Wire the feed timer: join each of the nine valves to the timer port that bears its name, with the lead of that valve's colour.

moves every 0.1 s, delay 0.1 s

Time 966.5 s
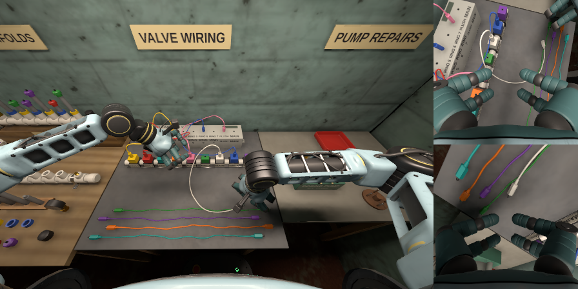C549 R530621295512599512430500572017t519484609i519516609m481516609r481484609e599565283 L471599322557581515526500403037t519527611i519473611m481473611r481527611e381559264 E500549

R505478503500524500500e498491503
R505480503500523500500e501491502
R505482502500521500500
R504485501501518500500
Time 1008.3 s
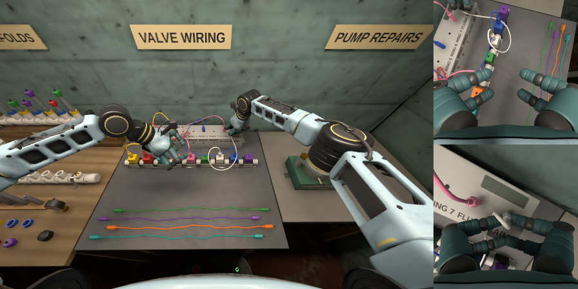C549 R523625377488596526588498547006t518491606i519512607m481505606r481496606e567562297 L470599322557581516527500404038t519527611i519473611m481473611r481527611e381558263 E500549

hold
R501506499500500500500
hold
hold
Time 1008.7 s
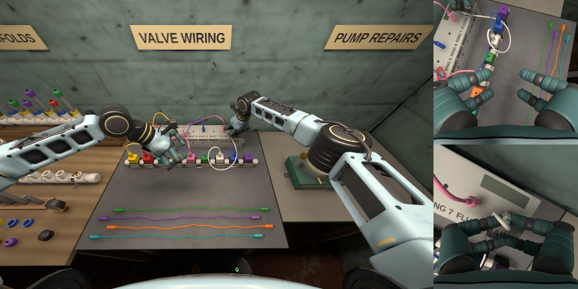C549 R522626378488596527588498547005t518491606i519512607m481505606r481496606e567562297 L470599322557581516527500404038t519527611i519473611m481473611r481527611e381558263 E500549

hold
R501508498
R501511498
R501514498
R501516498
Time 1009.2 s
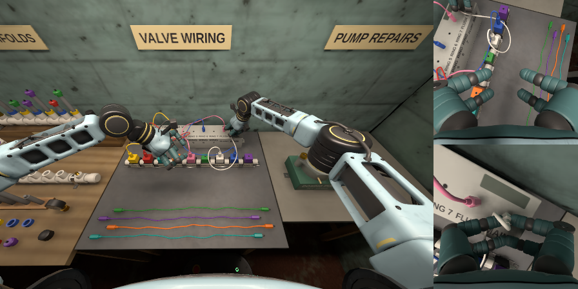C549 R522627378488595528588498547005t518491605i519512606m481505606r481496606e567563298 L470599322557581516527500404038t519527611i519473611m481473611r481527611e381558264 E500549

R501516499
R502514498
R502513498
R502512498
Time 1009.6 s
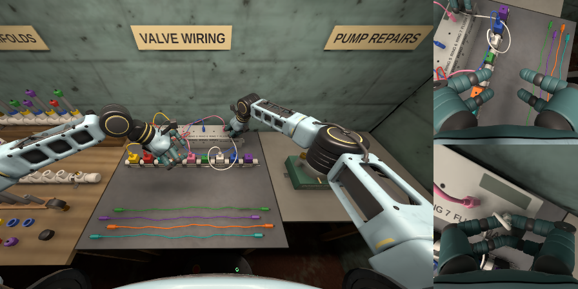C549 R522628379488595528588497547005t519491605i519513606m481505606r481496606e567564298 L470599322557581516527500404038t519527611i519473611m481473611r481527611e381558264 E500549

R502508498
R502504498
R502500498
R502498498
R502497498
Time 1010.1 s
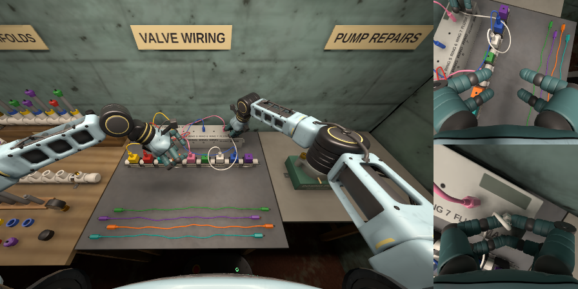C549 R522627378488596527588498547005t519491605i519513606m481505606r481496606e567563297 L470599322557581516527500404038t519527611i519473611m481473611r481527611e381558264 E500549

hold
hold
hold
hold
Rt500515488r500520478 L495502496500501502500t500496498i500504498m500504498r500496498
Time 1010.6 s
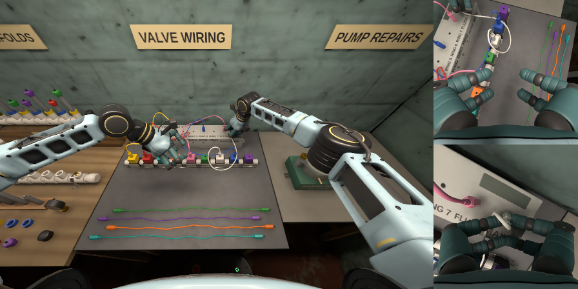C549 R523627377489596526588498547006t519491606i519513607m481505606r481496606e567563297 L470599322557581516527500404038t519527611i519473611m481473611r481527611e381558263 E500549

Rt500510492i500482484m500486486r500514485 L488506492499502506500t500490498i500510498m500510498r500490498
Rt500499499i500494496m500501498r500499497 L477511487499503510500
Rt500491503i500505502m500513503r500487503 L468516482498503515500t500498498i500504497m500504498r500496498
Rt500490503i500507502m500514503r500486503 L459520478497504519500t500492494i500513491m500513492r500486492
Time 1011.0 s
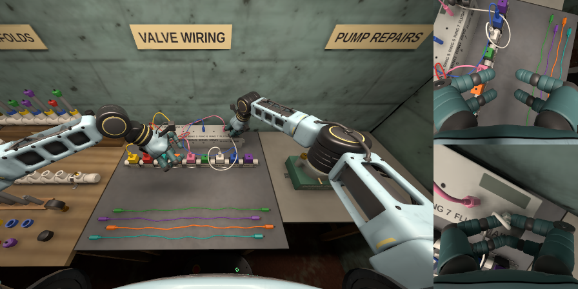C549 R523627377489596526588498547008t519489606i519513607m481506606r481494606e567563296 L465601319551585514525501403021t519518609i519481610m481481609r481519609e379557260 E500549

Rt500491503i500508502 L454522475497505521500t500496498i500505497m500505497r500496497
R500499498t500494502 L450523474497505523500t500492496i500511494m500511494r500490494
R500497498t500496501i500502500 L449524473497505524500t500502503i500497504m500496504r500504504
R501491496 L448525473496505524500t500503503
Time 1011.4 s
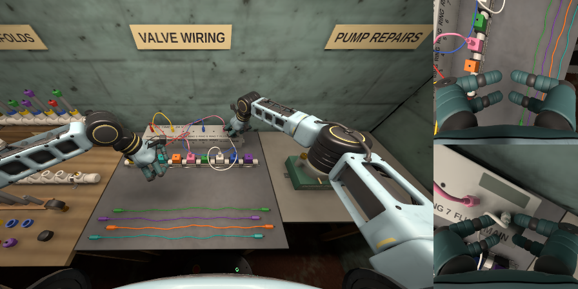C549 R523627377488596526588498547025t519479610i519520609m481518609r481482609e568563297 L450609312532594510520504402007t519513606i519489604m481490604r481511604e376556253 E500549

R503485494t500499500i500499500e508490501 L448525472496505524500
R505477489 L448525473496505524500
R508470485t500502500 L449525472496505524500
R509462480t500503499 L450525473497506524500
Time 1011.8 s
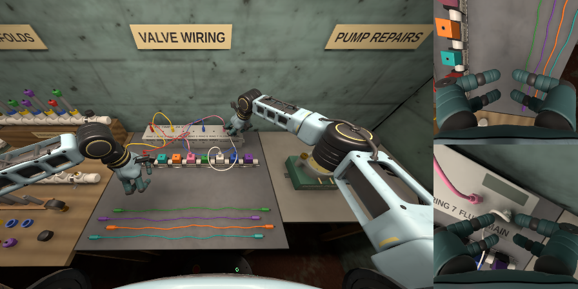C549 R523622375489596527588497547026t519478610i519519609m481519609r481481609e573559296 L432617303507600505513504401015t519516609i519485609m481484609r481516609e374555246 E500549

R511455477 L451527473497506524500
R511448477 L453528475497505524500
R510445477t500501500 L456530476496505524500
R509448476500497501500 L460531478497505523500
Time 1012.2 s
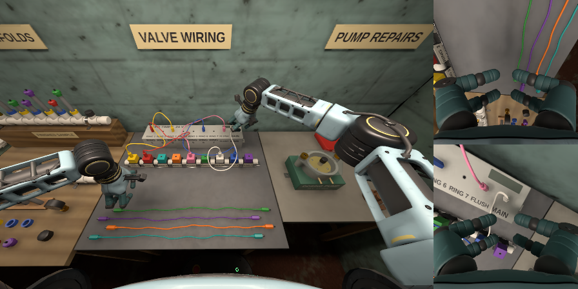C549 R526607369488596527588497547023t519480609i519519609m481519609r481481609e583552294 L416626295482598502507503400016t519516609i519484609m481484609r481516609e373555241 E500549

R507456474500494502500e524481489 L465529481497505521500
R506469470502489504500 L473524484498504518500e501505505
R504482466503485505500 L481518488498503513500
R502494462504481507500 L489511493499502508500
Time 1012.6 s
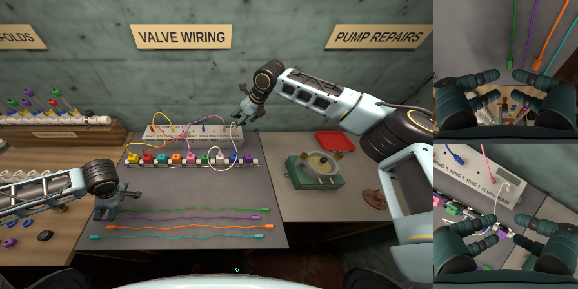C549 R528594360484595528585499553022t519481609i519519609m481519609r481481609e592547289 L405635289461592500501500400016t519516609i519484609m481484609r481516609e373557241 E500549

R501501460504479508500
R501505459504477508500
R500505459505477508500
R500506459505477508500
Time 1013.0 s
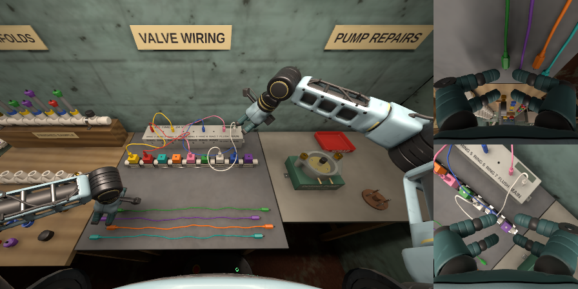C549 R528594348470591527570502571022t519481609i519519609m481519609r481481609e603551282 L402637288457590500500500400016t519516609i519484609m481484609r481516609e373558242 E500549

R500506460505477508500
R500507460505477508500
R500507460505477508500
R500506461505477508500
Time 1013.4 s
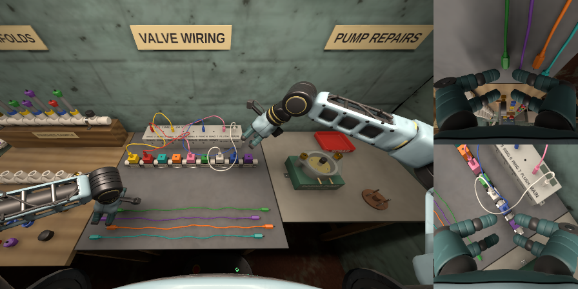C549 R527596336456587524550502586022t519481609i519519609m481519609r481481609e612554273 L402637288457590500500500400016t519516609i519484609m481484609r481516609e373558242 E500549

R500505464504479508500
R500504471503483506500
R499503478502487505500
hold
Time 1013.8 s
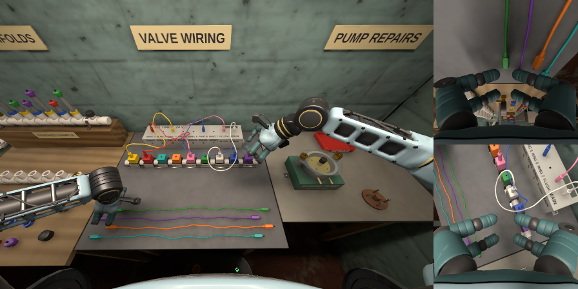C549 R527598325445582517531500595022t519481609i519519609m481519609r481481609e616556266 L402637288457590500500500400016t519516609i519484609m481484609r481516609e373558242 E500549

R500501493
hold
hold
hold
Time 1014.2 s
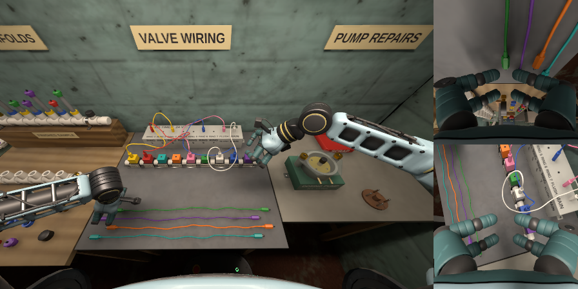C549 R527598322443581515526501597022t519481609i519519609m481519609r481481609e617557265 L402637288457590500500500400016t519516609i519484609m481484609r481516609e373558242 E500549

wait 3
L499499499
hold
hold
L500500499
hold
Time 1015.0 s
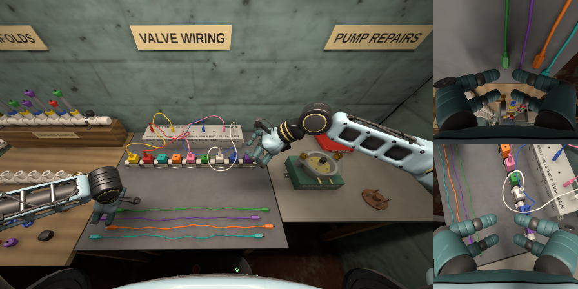C549 R527598322443581515526501597022t519481609i519519609m481519609r481481609e617557265 L402637288457590500500500400016t519516609i519484609m481484609r481516609e373558242 E500549

hold
L502504499
L504509499501499501500
L506516500
L506520500
L505520499
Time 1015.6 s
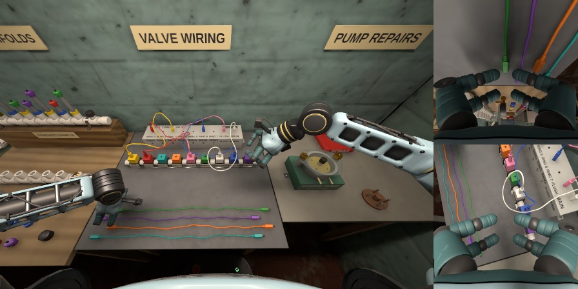C549 R527598322443581515526501597022t519481609i519519609m481519609r481481609e617557265 L403641289456590500501500400016t519516609i519484609m481484609r481516609e374560245 E500549

L503517499
L501513499
L500509499
hold
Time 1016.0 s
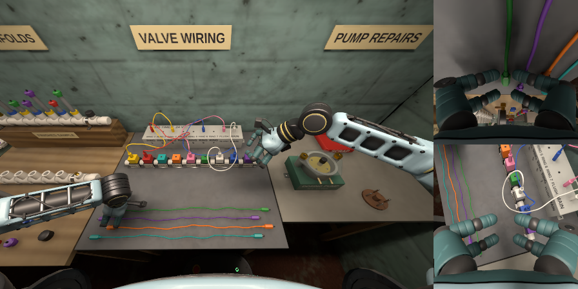C549 R527598322443581515526501597022t519481609i519519609m481519609r481481609e617557265 L404646289456590500501500400015t519516608i519484608m481484609r481516609e374562247 E500549

L500505499i500499501
hold
Lt500501502i500499502
hold
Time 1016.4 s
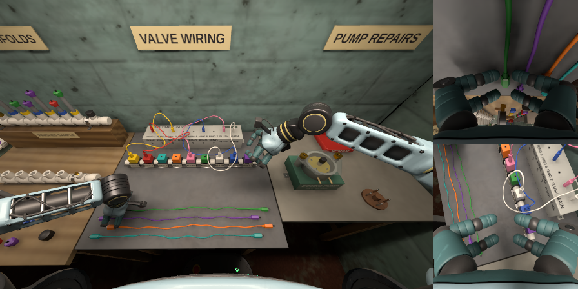C549 R527599323443581515526501597022t519481609i519519609m481519609r481481609e617557266 L404646289457590500501501400015t519515607i519484608m481484609r481516609e374562247 E500549

Lt500501503i500499503
Lt500497502i500503502m500505500r500495500
hold
Lt500496501i500504501m500505500r500495500
Lt500496501i500504501m500505500r500495500
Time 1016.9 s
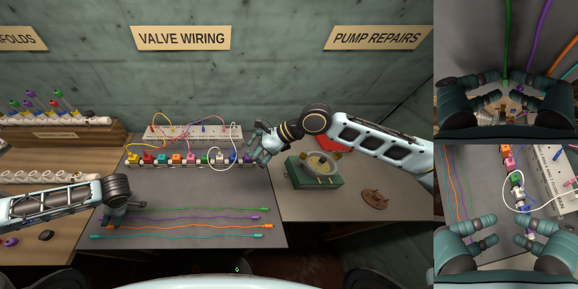C549 R527598323443581515526501597022t519481609i519519609m481519609r481481609e616557266 L404646289457590500501501400008t518512608i519487608m481488609r481512609e374562247 E500549

Lm500505500r500495500
Lt500497502i500503502m500505500r500495500
Lt500499502i500503502m500505500r500495500
Lt500495497i500509495m500510492r500490492
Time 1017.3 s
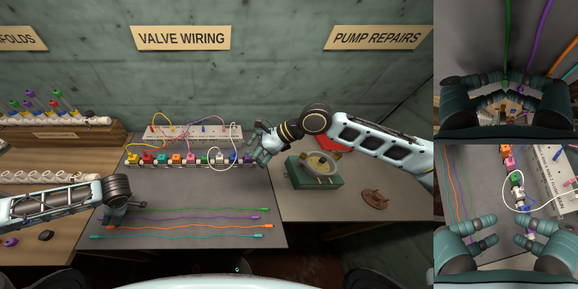C549 R527598323443581515526501597022t519481609i519519609m481519609r481481609e616557266 L404646289457590500501501400002t518508608i519490607m481493609r481507609e374562247 E500549

Lt500488490i500518484m500519481r500482481
Lt500485486i500521478m500522474r500479474
Lt500488490i500518484m500519480r500481480
L499502499m500518481r500482481
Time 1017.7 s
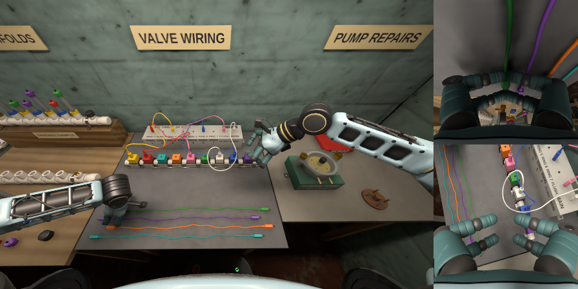C549 R527598323443581515526501597022t519481609i519519609m481519609r481481609e617557265 L404646289457590500501501400000t518507606i519493606m481495607r481504607e374562247 E500549

Li500518484
Li500518483m500519480
Lt500488490r500481480
hold
R499500499t500494500i500506500m500506500r500494500 Lt500487489i500519481m500520478r500480478
R498500498501499502500t500491503i500508503m500509503r500491503 L499499499
R496501498501499503500 L499495499
R493502496502499506500t500496502r500495502 L500487499t500486488i500520480m500521476r500480477
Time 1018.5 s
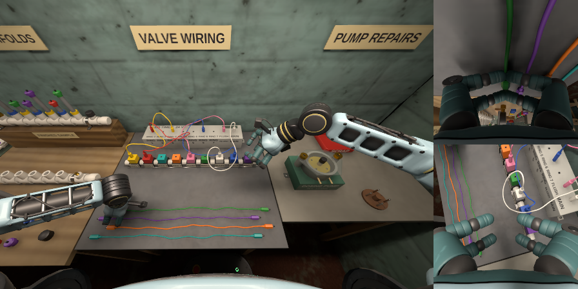C549 R526598322442580515525501597036t519474611i519525611m481526611r481475611e617557265 L404646289456590500501500400000t518507606i519493606m481495607r481504607e374562246 E500549

R490502495502500508500m500502501 L501479500500500500500t500487489i500519481m500520478r500480479
R488503493503500511500 L506472501500500497500t500489491i500517485m500517482r500483483
R485503492503500513500i500501500 L510469502500500494500t500491494i500514489m500515487r500485488
R483505491504499515500 L517471504499501488500
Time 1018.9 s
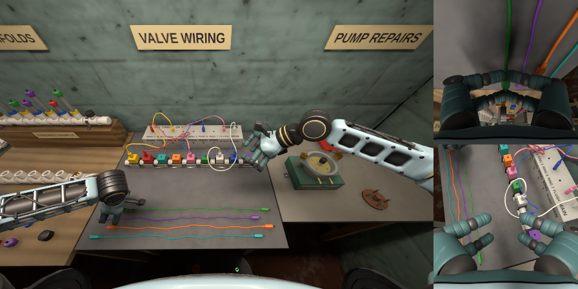C549 R523599321434573517525501597038t519473612i519527612m481527612r481473612e618559263 L405638289459591500501500400000t518507607i519493607m481495607r481505607e373559244 E500549

R481505491504499516500 L523475506499502484500t500489491i500516485m500517484r500483484
R481505491504499516500 L528480508498502480500t500487489i500518482m500519480r500481480
R481505491504499516500 L531483509498502478500i500519481m500520479r500480479
R480505491504499516500 L533485510498502476500t500487488i500520480m500520478r500480478
